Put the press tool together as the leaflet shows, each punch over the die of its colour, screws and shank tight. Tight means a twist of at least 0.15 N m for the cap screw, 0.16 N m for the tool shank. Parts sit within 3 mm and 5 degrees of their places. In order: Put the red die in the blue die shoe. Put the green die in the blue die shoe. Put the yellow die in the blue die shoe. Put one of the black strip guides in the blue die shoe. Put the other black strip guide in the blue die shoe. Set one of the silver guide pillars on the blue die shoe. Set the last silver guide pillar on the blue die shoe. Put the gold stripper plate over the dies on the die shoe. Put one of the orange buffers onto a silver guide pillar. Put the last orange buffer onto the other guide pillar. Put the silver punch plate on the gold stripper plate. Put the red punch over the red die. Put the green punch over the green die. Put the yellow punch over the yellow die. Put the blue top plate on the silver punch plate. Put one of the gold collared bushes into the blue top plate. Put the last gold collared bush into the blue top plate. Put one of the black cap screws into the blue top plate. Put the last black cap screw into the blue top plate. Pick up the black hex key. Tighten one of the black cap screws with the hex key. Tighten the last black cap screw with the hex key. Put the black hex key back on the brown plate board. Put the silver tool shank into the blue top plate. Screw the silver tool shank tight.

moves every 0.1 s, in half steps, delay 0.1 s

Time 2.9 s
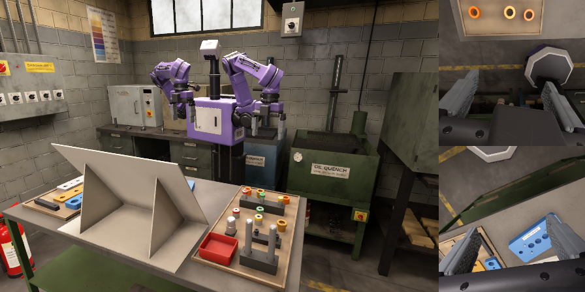C518 R460553508500600499582499443094e420504582 L547561466500600500418500557094e518491544

hold
R500494500 L500494500
R500480500e500482500 L500480500e500482500
R500462500e500464500 L500462500e500464500
R500444502e500448500 L500444500e500448502
R500438502e502444502 L500438502e502444502
R500438502e502444502 L500438502e502446502
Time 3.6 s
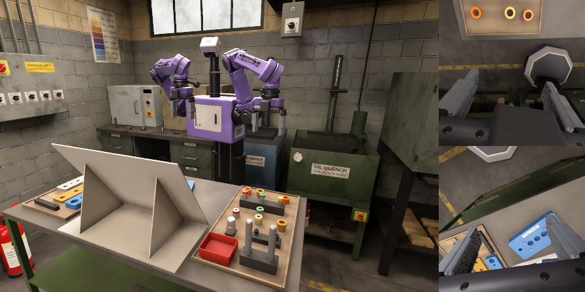C518 R460548508500600499583499444094e421500582 L547556466500600500418500557094e518486544

R500448500e500446500 L500448500e500446500
R500464500e496452498 L500464500e498452496
L500482500
hold
hold
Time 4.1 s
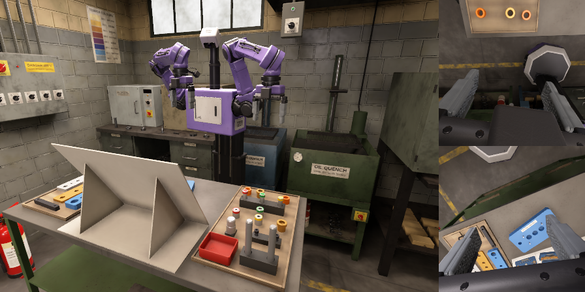C518 R460538509500600499582499443094e420489583 L547546466500600500418500557094e518476544

hold
hold
R500498500
B500500502
B500500508
B500500520
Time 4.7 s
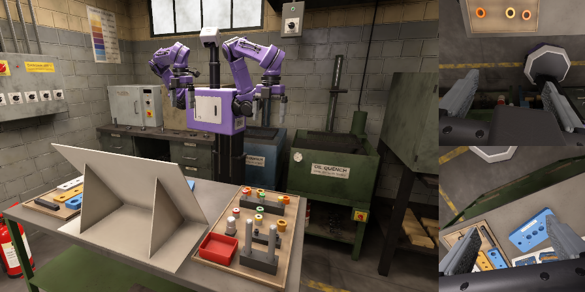C518 R460538508500600499583499444094e420489582 L547546466500600500418500557094e518476544

R502500500 L502500500 B500500533
B500500545
L506500500 B500500555
R504498500 B500500565
B500500572
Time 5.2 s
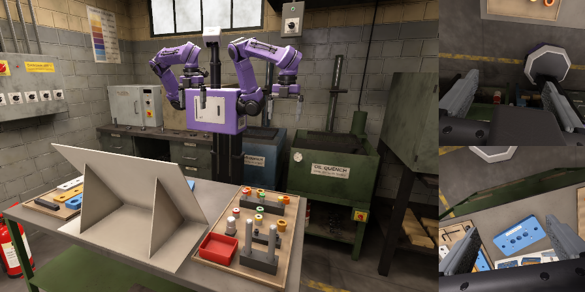C518 R475538503501600499590499456094e424489573 L567546474500600500411500545094e525476546

R502498500 L502500502 B500500578
R502500500 B500500582
B500500584
B500500584
B500500583
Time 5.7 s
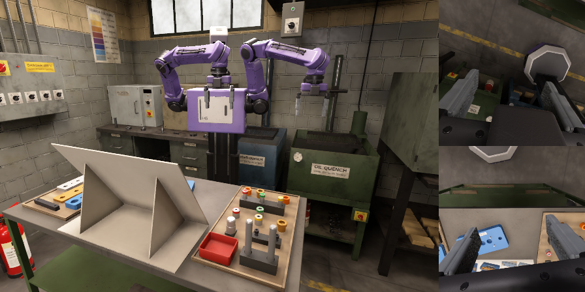C518 R504538500501600500598499482094e436489553 L601546497500600500402500518094e541476555

B500500580
B500500574
B500500566
L498498500 B500500558
B500500548
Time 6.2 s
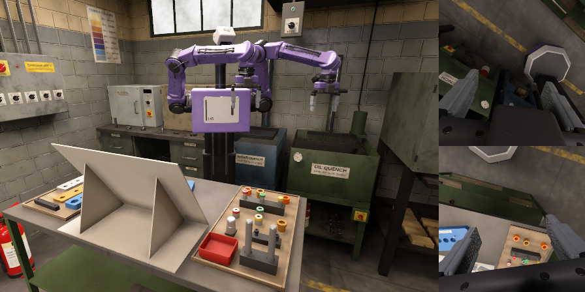C518 R532538504501600500600500508094e453489537 L626546526500600500400500492094e553476567

R496500500 B500500536
L496498498 B500500524
hold
R496498498 L496500496 B503500497
B509500481
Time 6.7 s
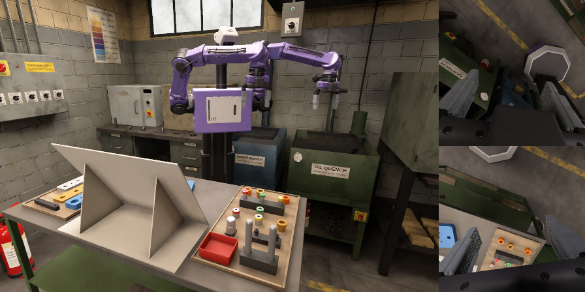C518 R541538507501600500598500518094e461489532 L632546539500600500401500483094e557476573

L498500496 B517499466
R496502492 L498500490 B525499451
L496500488 B532498439
B537498430
B539497424
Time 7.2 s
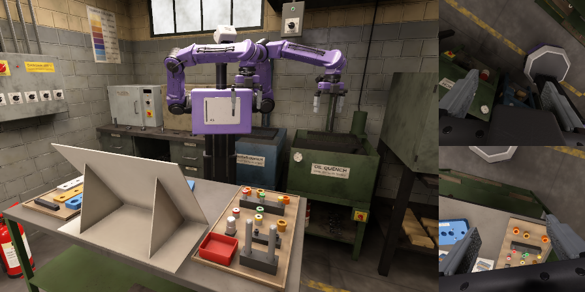C518 R527538491500600499600500503094e452489528 L622546508500600500400500498094e554476557

R496500500 L496498500 B540497422
B539497423
B537498430
B532498438
B527498448
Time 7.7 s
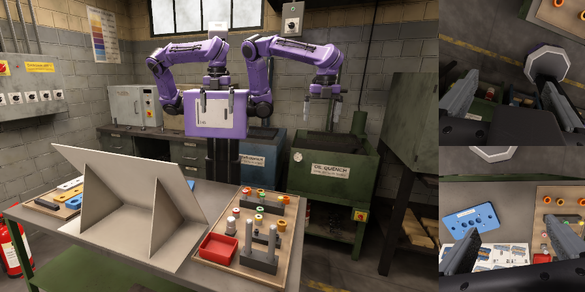C518 R497538469501600500597499477094e435489525 L593546461500600500403500524094e540476526

B520499462
L504498506 B512499479
R506498506
L510500508
hold
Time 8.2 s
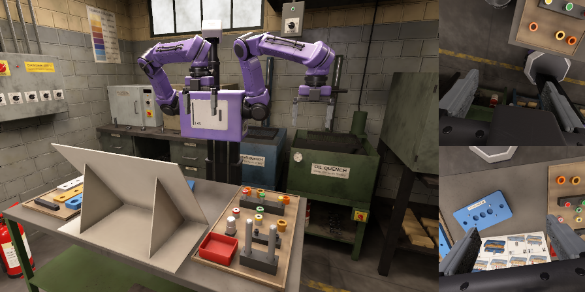C518 R484538463501600500595499468094e426489524 L579546445500600500406500533094e531476513

hold
L496500498
hold
hold
hold
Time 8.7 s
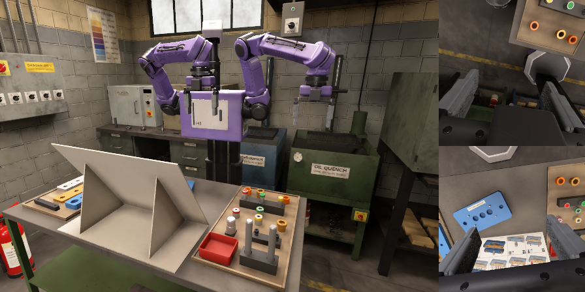C518 R485538463501600500595499468094e427489524 L580546446500600500406500533094e531476513

hold
hold
hold
B500500500
L498502498502502500500
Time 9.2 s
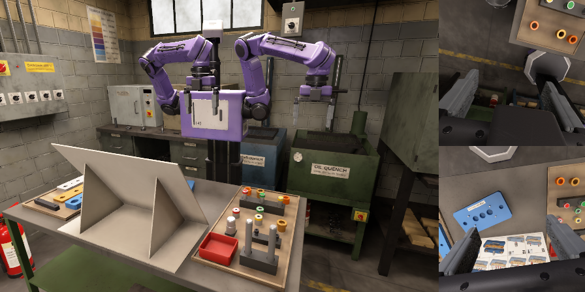C518 R485538464501600499595499468094e427489524 L580546446500600500406500533094e531476513

L494510496506506498500
L484522489512514496500e505504482
L473538481518524493500e509506472
L459552473526534491500e513510460
L447564464532544489500e516516447
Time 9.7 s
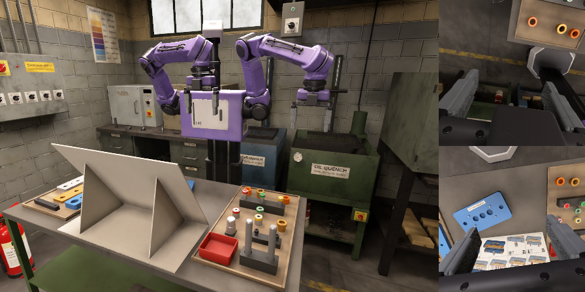C518 R485538464500600499595499468094e427489524 L577550444503600507409500542094e532476511

L435574460534552489500e520520437
L422584455534560489500e522526431
L408590453532566493500e527532427
L396590450530572495500e529540423
L384588448524574501500e531546423
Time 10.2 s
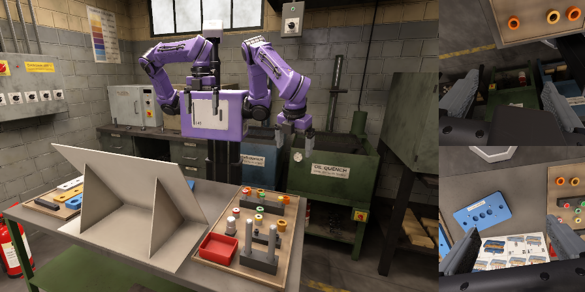C518 R485538464500600499595499468094e427489524 L562567435518594528433491574094e536481497

L372582446518572507500e533550423
L364574445510570512500e537554427
L360558443503564518500e538558431
L364542441495558522500e540560437
L372524440489548526500e542560443
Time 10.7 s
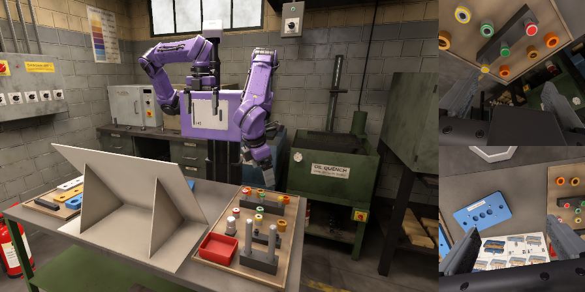C518 R485538464501600499595499468094e427489524 L534583423528592527479479596094e543492481

L386508436485538529500e544558451
L404494435483528529500e544558457
L424482433481518529500e541552465
L444476436481512527500e539546473
L462472441481506525500e537538479
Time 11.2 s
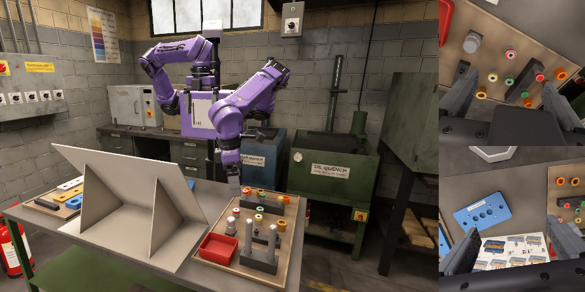C518 R485538464501600499595499468094e427489524 L512583410514598511507488599094e551505470

L478474447483502519500e533536483
L490478456485498516500e526528487
L495484468490498512500e518520491
L499490480e512510496
hold
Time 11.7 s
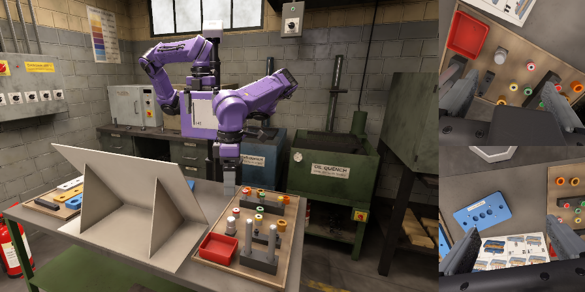C518 R485538464501600499595499468094e427489524 L508578400501600501508499600094e557512466

hold
hold
R484496505 L504498508
R466492511 L507500518
R435498520500502500500 L511516530
R411510529500506500500 L513538542500498500500
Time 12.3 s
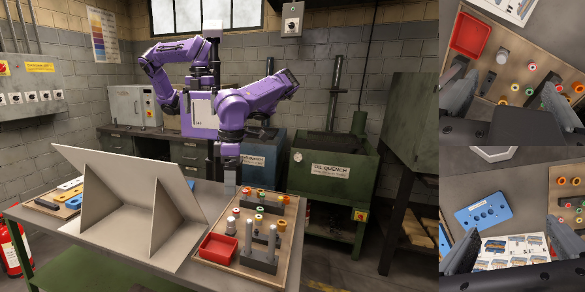C518 R483538464500600499595499468094e425488525 L509578400500600500508500600094e559512467

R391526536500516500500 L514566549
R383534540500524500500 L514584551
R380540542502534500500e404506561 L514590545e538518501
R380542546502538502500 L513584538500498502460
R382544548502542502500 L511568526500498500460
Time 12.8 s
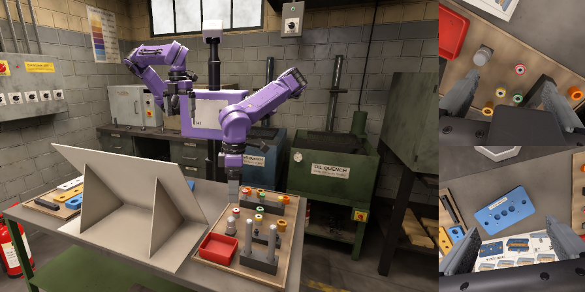C518 R461542471501600499590499456094e405489535 L512591409500600500507500600094e567512468

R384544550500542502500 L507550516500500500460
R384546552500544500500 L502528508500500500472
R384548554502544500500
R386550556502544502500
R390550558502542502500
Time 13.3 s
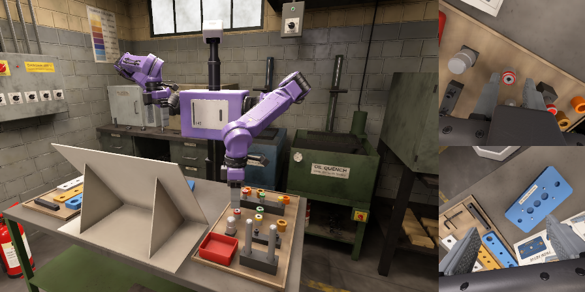C518 R437552482501600499572498431094e387494550 L513601413500600500507500600036e569515467

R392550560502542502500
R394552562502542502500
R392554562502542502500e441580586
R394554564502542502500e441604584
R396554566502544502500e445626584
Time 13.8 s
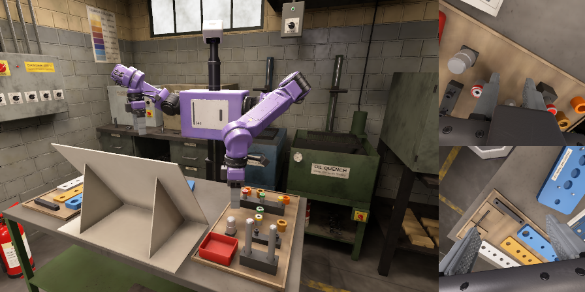C518 R414563494501600499548499412094e373506568 L513601413500600500507500600036e569515467

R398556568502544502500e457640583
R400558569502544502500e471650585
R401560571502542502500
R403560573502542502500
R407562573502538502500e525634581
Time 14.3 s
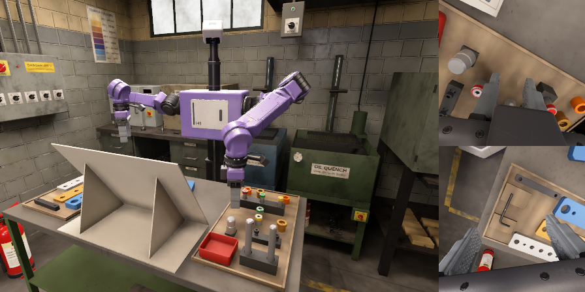C518 R392575508501600499519499402094e364536587 L513601413500600500507500600036e569515467

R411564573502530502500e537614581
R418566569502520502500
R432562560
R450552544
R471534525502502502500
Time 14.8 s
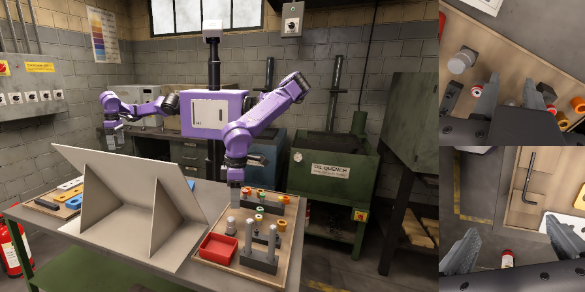C518 R374589523501600499500499400094e372560603 L513601413500600500507500600036e569515467

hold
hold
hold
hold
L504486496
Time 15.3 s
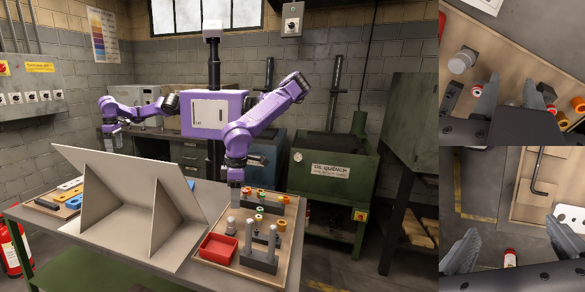C518 R370593526500600500499500400094e374562607 L513601413500600500507500600036e569515467

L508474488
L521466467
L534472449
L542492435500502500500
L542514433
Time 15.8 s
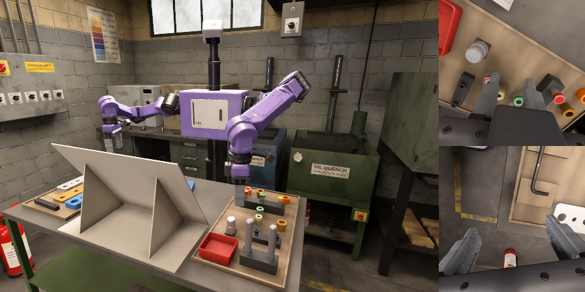C518 R370593526500600500499500400094e374562607 L517596407500600500507500600036e569514468

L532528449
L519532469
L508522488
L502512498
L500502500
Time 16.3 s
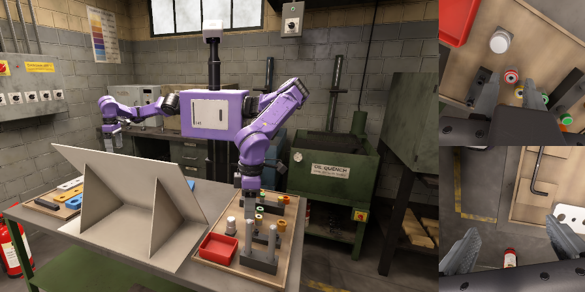C518 R370593526500600500499500400094e374562607 L522601399500600500508500600036e567520465

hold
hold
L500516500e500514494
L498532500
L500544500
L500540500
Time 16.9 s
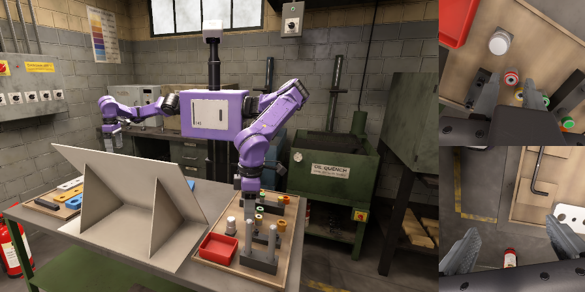C518 R370593526500600500499500400094e374562607 L522603399500600500508500600036e568521464

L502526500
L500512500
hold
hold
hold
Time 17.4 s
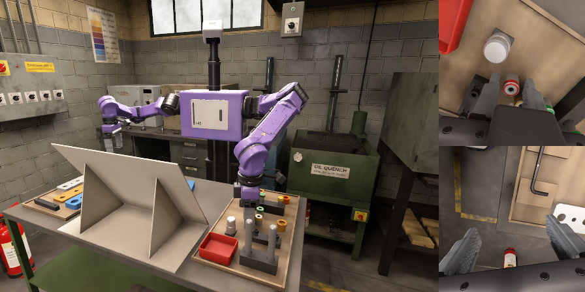C518 R370593526500600500499500400094e374562606 L522609399500600500508500600036e567524464

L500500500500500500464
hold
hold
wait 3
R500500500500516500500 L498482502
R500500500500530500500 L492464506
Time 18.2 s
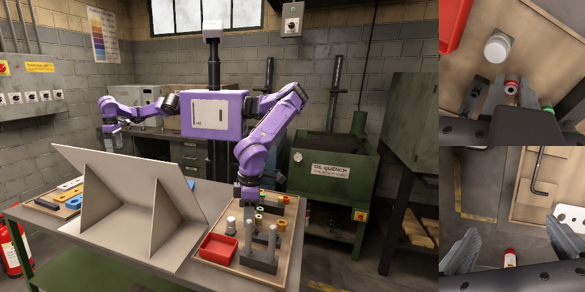C518 R370593526500600500499500400094e374562606 L522609399500600500508500600023e567524464

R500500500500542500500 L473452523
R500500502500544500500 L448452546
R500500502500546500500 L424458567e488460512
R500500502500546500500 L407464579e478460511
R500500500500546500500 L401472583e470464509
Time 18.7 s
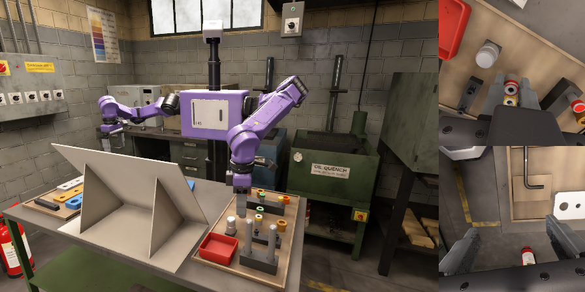C518 R370593526500600500472500404094e374563606 L515601405500600499508501600023e566517466

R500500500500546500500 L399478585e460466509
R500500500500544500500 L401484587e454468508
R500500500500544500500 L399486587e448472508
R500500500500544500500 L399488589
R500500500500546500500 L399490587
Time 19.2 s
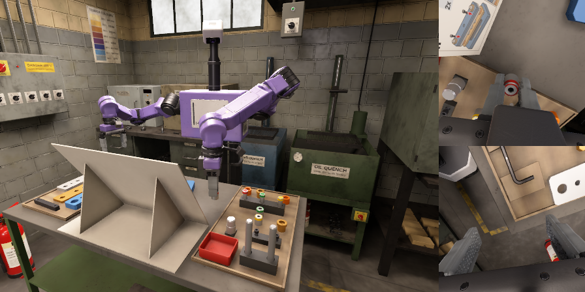C518 R370593526500600500442500419094e374565605 L494596423500600499508501600023e558510468

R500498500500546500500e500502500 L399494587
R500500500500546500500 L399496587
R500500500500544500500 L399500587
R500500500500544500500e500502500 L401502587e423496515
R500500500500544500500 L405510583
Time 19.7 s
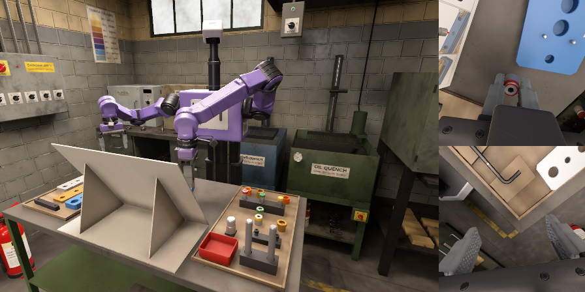C518 R370593526500600500418500443094e374566605 L472595441500600499508500600023e543505471

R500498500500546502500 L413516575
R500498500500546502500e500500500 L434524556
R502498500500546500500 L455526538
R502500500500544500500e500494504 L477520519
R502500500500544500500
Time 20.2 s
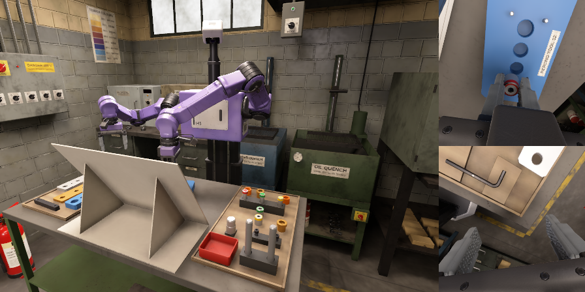C518 R370593526500600500404500474094e374567605 L455599456500600500508500600023e528506474

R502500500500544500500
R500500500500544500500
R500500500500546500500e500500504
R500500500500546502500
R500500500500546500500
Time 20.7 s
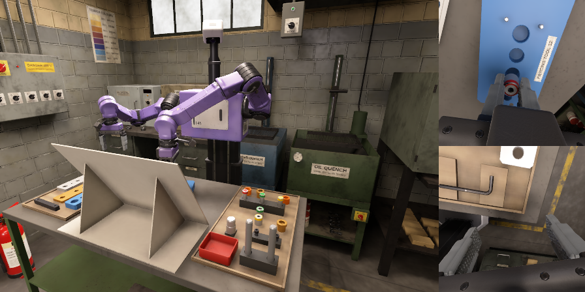C518 R370593526500600500400500507094e375567605 L454600457500600500508500600023e527507474

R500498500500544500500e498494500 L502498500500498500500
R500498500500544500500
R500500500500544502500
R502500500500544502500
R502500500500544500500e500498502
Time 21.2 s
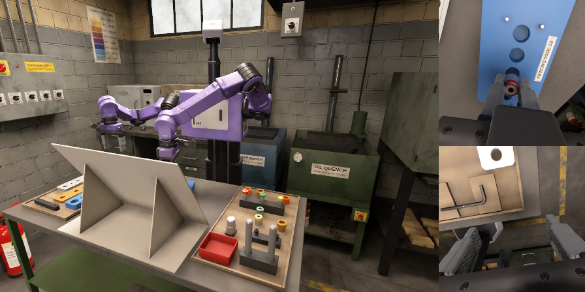C518 R370593526500600500408500539094e374566605 L454600457500600500507500600023e527507474

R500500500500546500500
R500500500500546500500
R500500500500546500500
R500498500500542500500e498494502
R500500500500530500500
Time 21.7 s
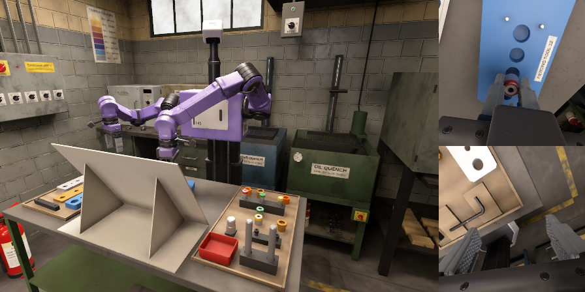C518 R370593526500600500426500568094e375567605 L454600457500600500507500600023e527507474

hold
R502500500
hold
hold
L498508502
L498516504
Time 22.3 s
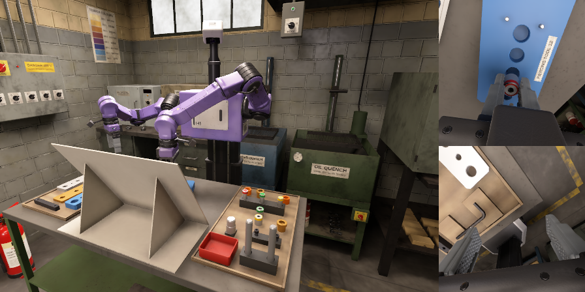C518 R370593526500600500436500577094e374566605 L454600457500600500507500600023e527507474

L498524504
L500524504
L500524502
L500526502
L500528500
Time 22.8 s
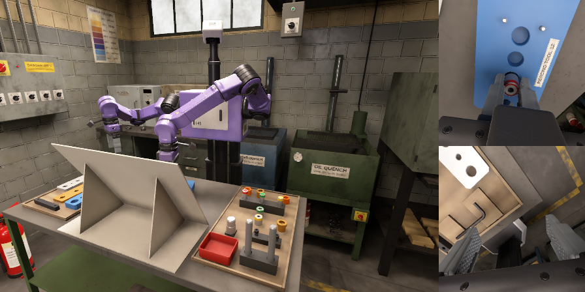C518 R370593526500600500436500577094e374566605 L454604457500600500507500600023e526509474

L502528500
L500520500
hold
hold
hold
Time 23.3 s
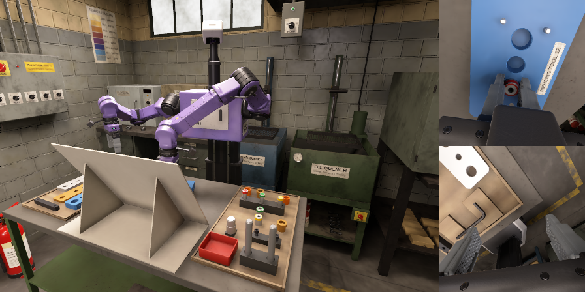C518 R370593526500600500436500577094e374566605 L453609457500600500507500600023e524511473

hold
L502502500500500500510
L502502500500500500508
hold
hold
L502490498
